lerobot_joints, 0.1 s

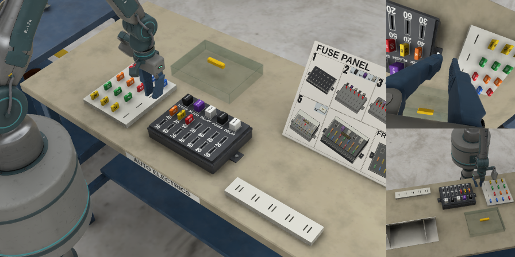R joints 16 35 120 2 25 -8, 470 -127 106, 0 2 -100, 18 98 1, 19. Torso joints 305. Base. Camera -552 -984 1221, 59 41 -70, 50 -86 -8
{"j1.pos": 16.5, "j2.pos": 35.0, "j3.pos": 120.5, "j4.pos": 1.8, "j5.pos": 24.8, "j6.pos": -7.6, "grip.pos": 21, "t1.pos": 305.0, "forward.pos": 0.0, "left.pos": 0.0, "turn_left.pos": 0.0}

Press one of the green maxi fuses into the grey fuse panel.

{"j1.pos": 9.6, "j2.pos": 34.7, "j3.pos": 121.4, "j4.pos": 1.0, "j5.pos": 24.3, "j6.pos": 0.1, "grip.pos": 21, "t1.pos": 305.0, "forward.pos": 0.0, "left.pos": 0.0, "turn_left.pos": 0.0}
